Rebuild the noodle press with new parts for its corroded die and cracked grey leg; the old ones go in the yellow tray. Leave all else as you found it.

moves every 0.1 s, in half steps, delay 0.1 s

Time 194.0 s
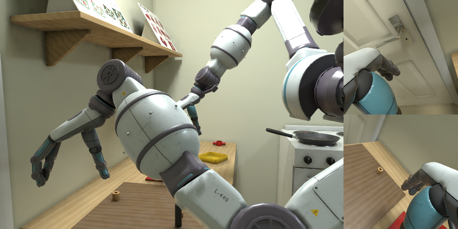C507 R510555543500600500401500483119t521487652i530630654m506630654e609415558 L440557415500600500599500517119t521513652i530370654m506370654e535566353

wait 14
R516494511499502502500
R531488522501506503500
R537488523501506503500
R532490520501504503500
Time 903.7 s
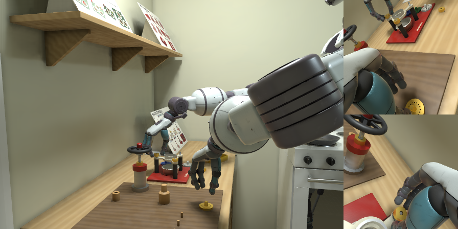C507 R481587582500600501406501466032t521532653i534584655m509585654e614520623 L529594490499600499559500419040t521472653i534412654m509412654e547510357

R498498501497434499500
R497500499497432499500
R498502501500428500500
R498500501500422500500
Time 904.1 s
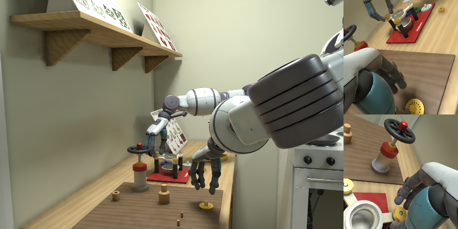C507 R481587583500600500433500425032t521532653i534584655m509585654e608522618 L529594490499600499559500419040t521472653i534412654m509412654e547510357

R498498501499414498500
R499498498501410497500e395468408
R497498495501424497500e405462411
R498496496501446497500e427468427
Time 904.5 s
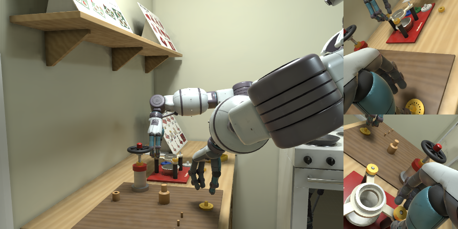C507 R481587583499600500489500401032t521532653i534584655m509585654e592520604 L529594490499600499559500419040t521472653i534412654m509412654e547510357

R502500499501472497500
R500498500501490497500
hold
hold
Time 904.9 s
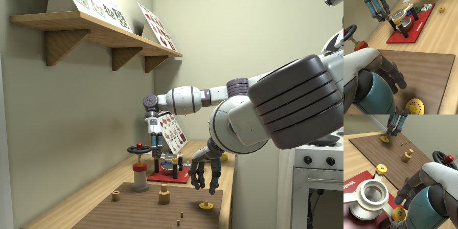C507 R481587583500600499507499400032t521532653i534584655m509585654e582516594 L529594490499600499559500419040t521472653i534412654m509412654e547510357

R500500500502500499500
hold
Rt500502501i500496500m500497501
Rt500503501i500494500m500496501
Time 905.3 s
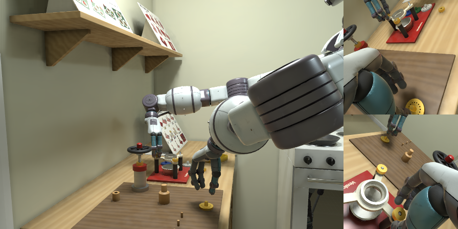C507 R481587583500600500507500400031t521532653i534584655m509584654e582515594 L529594490499600499559500419040t521472653i534412654m509412654e547510357

Rt500504500i500494500m500495500
Rt500505500i500494500m500494500
Rt500505500i500494500m500494500
Rt500501500i500494500m500495500
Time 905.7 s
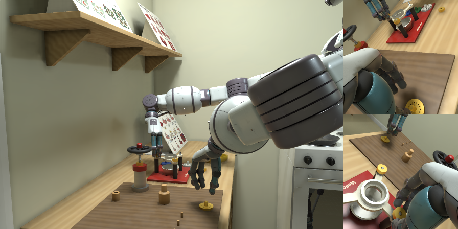C507 R481587583500600500507500400020t522536654i534576655m509578655e582515594 L529594490499600499559500419040t521472653i534412654m509412654e547510357

Rt500503499i500498499m500499499
Rt501509497i499496498m500497498
Rt501514496i499494497m500495497
Rt501515496i499493498m500494497
R499500498500510500500
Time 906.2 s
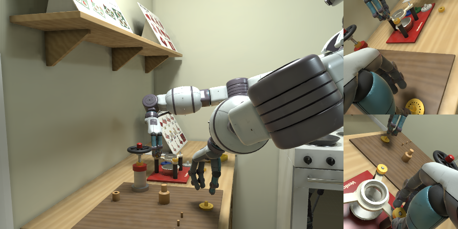C507 R481587583500600500507500400018t522538653i534575655m509577654e582515594 L529594490499600499559500419040t521472653i534412654m509412654e547510357

R499500498500530500500i498493498
R500500500500550500500
R500500500500566500500e580524582
R500500500499576503500e588520583
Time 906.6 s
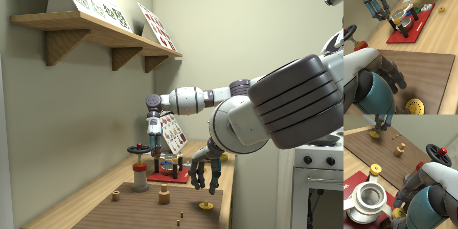C507 R481587583501600501481501402017t521538653i534575655m509575653e592519606 L529594490499600499559500419040t521472653i534412654m509412654e547510357

R500500500499580503500e587514574
R500498500497578504500e577506562
R500500500497574504500
R500500500499570503500
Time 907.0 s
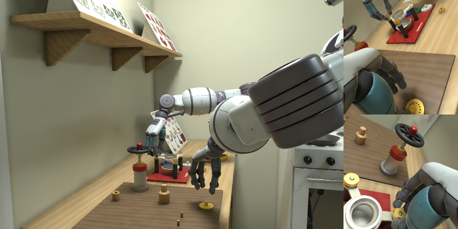C507 R481587583501600501431501428017t521538653i534574655m509576653e608520619 L529594490499600499559500419040t521472653i534412654m509412654e547510357

R502500499499568503500e542500530
R502500499499564503500e531504520
R500500500501564502500
R499502498501566502500
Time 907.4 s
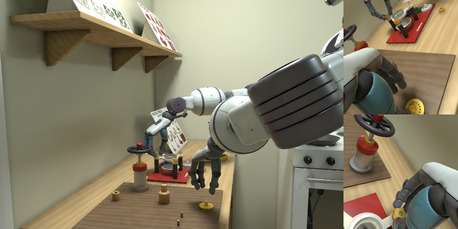C507 R481587583501600500405501469017t520538653i534575655m509576654e614520623 L529594490499600499559500419040t521472653i534412654m509412654e547510357

R499502498501570502500
R500500500500574500500t504514497m500495499
R500500500502578499500
R499500498502580499500e468520469
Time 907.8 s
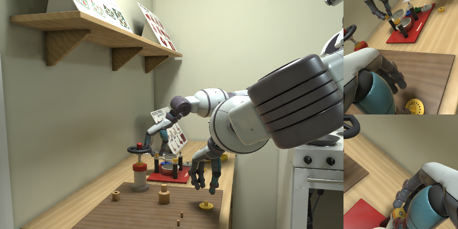C507 R481587583500600499401500514017t520538653i534575655m509576654e614523622 L529594490499600499559500419040t521472653i534412654m509412654e547510357

R499500498502580499500e458516461
R499500498504582498500e449518452
R499502498504582498500e441518442
R499502498503580496500e439516437
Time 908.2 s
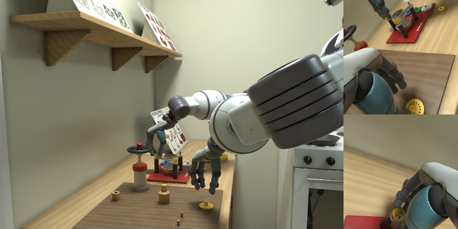C507 R481587583499600499431500572017t521538653i534575655m509576654e604528612 L529594490499600499559500419040t521472653i534412654m509412654e547510357

R499502498503580496500e437514429
R499502498503582496500e436514423
R499502498503574496500e439508425
R498502496503556496500
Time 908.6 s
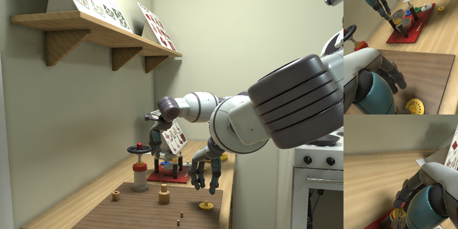C507 R481587582499600499482501598017t521538653i534575655m509576654e592531598 L529594490499600499559500419040t521472653i534412654m509412654e547510357

R498500496503534496500
R499500498501516497500
hold
hold
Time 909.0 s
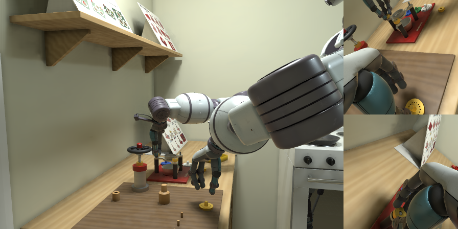C507 R481587582499600500504500600017t520539653i534575655m509577655e589532593 L529594490499600499559500419040t521472653i534412654m509412654e547510357

hold
Rt505513496i499492497m499494497
hold
hold
hold
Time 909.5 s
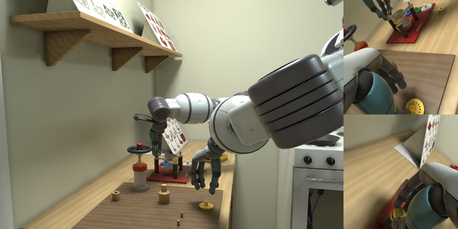C507 R481587582499600500504500600016t521539653i534575654m508576654e589532593 L529594490499600499559500419040t521472653i534412654m509412654e547510357

hold
Rt503510498i498494499m500496499
Rt501503499i499498499m500499499
Rt500499500i500500499m500501500
Ri500500499
Rt500499500i500501500
Rm500501500
Rt500497500i500503500m500503500
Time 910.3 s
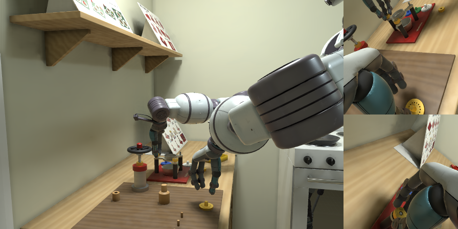C507 R481587582499600500504500600020t521537653i534577654m508578654e589532593 L529594490499600499559500419040t521472653i534412654m509412654e547510357

Rt501494500i500508500m500507500
Rt501496500i500508500m501507500
Ri500504500m501504500
R500502500500496500500m501500500
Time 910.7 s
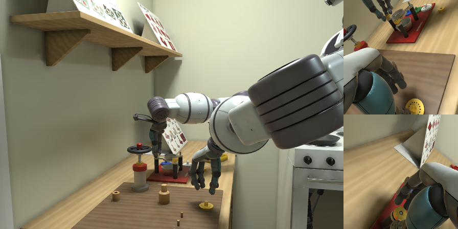C507 R481587582500600500503500600032t521532653i534585654m509586654e588532593 L529594490499600499559500419040t521472653i534412654m509412654e547510357

R500500500500476500500
R503500501500452500500m500499500
R504500503500428500500e552488572
R504500503500410500500e565482584
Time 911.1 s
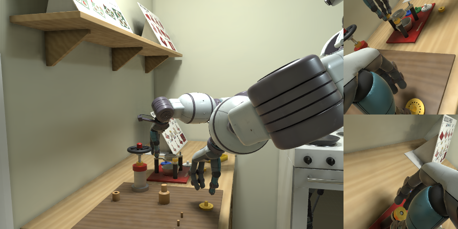C507 R481587582500600500480500598032t521532653i534584654m509585654e592531597 L529594490499600499559500419040t521472653i534412654m509412654e547510357

R503498501498402501500e571480583
R503498501497402499500e572480575
R503498501496402500500e566476567
R501500502496402502500e559476558
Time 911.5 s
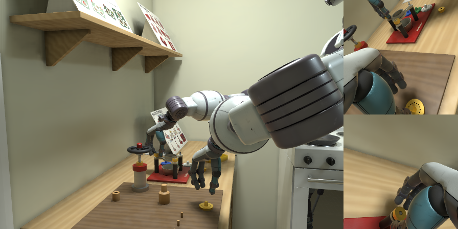C507 R481587582502600502421500562032t521532653i534584654m509585654e605527613 L529594490499600499559500419040t521472653i534412654m509412654e547510357

R499496503496410502500e544466547
R501498502496418502500e527462536
R499498503495426503500e516468523
R498498501496432500500
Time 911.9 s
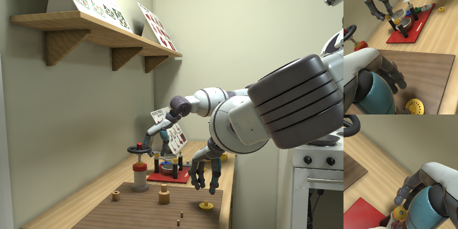C507 R481587582501600502400501502032t521532653i534584654m509585654e613520623 L529594490499600499559500419040t521472653i534412654m509412654e547510357

R499498503496436500500
R498498501496436502500
R499500503498436501500
R498498501497436499500
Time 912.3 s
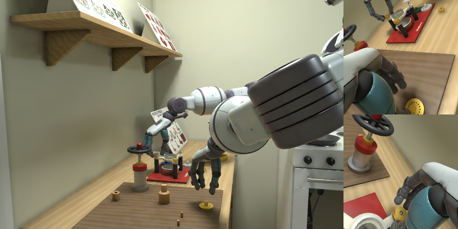C507 R481587583500600501410500456032t521532653i534584654m509585654e613518623 L529594490499600499559500419040t521472653i534412654m509412654e547510357

R497498499497434499500
R497498499499430498500
R497500499499424498500
R497500499499416498500e414488429
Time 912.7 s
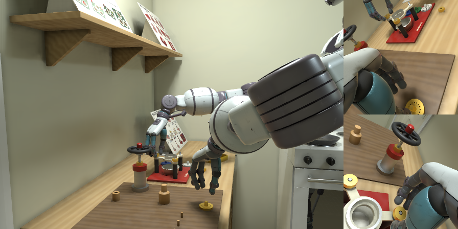C507 R481587583500600501442500419032t521532653i534584654m509585654e606520617 L529594490499600499559500419040t521472653i534412654m509412654e547510357

R497500499499408498500e395474410
R496496497499420498500e403468406
R497498495501442497500
R499496498503466496500
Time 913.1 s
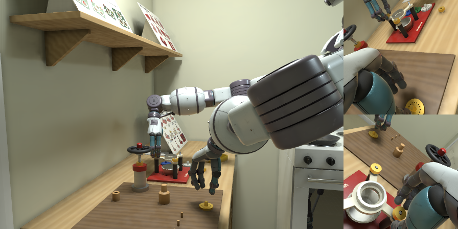C507 R481587583499600499501499400032t521532653i534584654m509585654e584516597 L529594490499600499559500419040t521472653i534412654m509412654e547510357

R502498499
hold
R502500499500500500500
hold
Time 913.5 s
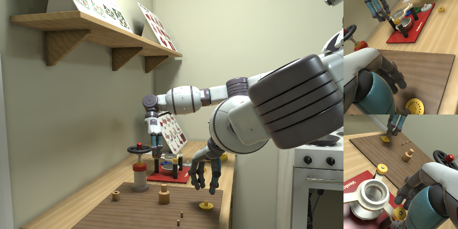C507 R481587583500600500507500400032t521532653i534584654m509585654e582515594 L529594490499600499559500419040t521472653i534412654m509412654e547510357

hold
hold
Rt500501500i499499500m500498500
Rt500504500i499496500m500495500
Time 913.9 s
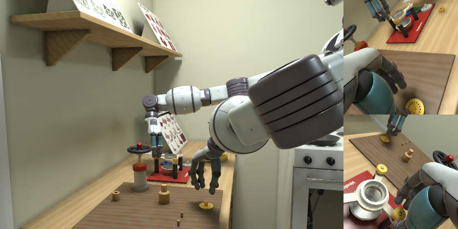C507 R481587583500600500507500400031t521532653i534584654m509584654e582515594 L529594490499600499559500419040t521472653i534412654m509412654e547510357

Rt500504500i500496500m500495500
Rt500504500i500496500m500495500
Rt500503500i500496500m500495500
Rt500499500i500496500m500495500
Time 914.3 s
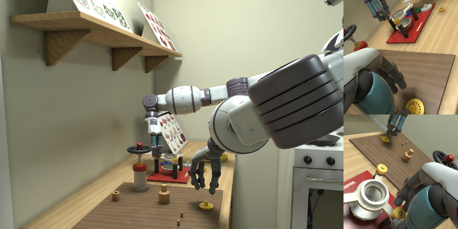C507 R481587583500600500507500400022t521536653i534579654m509578655e582515594 L529594490499600499559500419040t521472653i534412654m509412654e547510357

R500500500500502500500t500498500i500496500m500499500
R500500500500520500500i500496500m500501499
R499502503500540500500i500495500
R503502505500560500500t500505499i500500499m500497499
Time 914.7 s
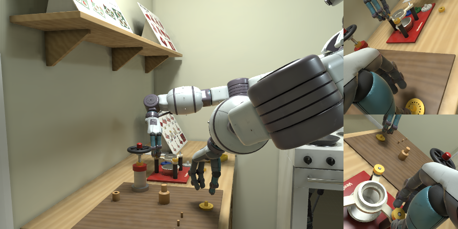C507 R481587582501600500493500400022t522534653i534575655m509578654e587517600 L529594490499600499559500419040t521472653i534412654m509412654e547510357

R502500504501574502500t501510498i499498499m500494499e584520585
R501500502499580503500t501514497i498495498m499492498e587512583
R501498502499580503500i499493498
R500500500497576504500t500512497i499492498
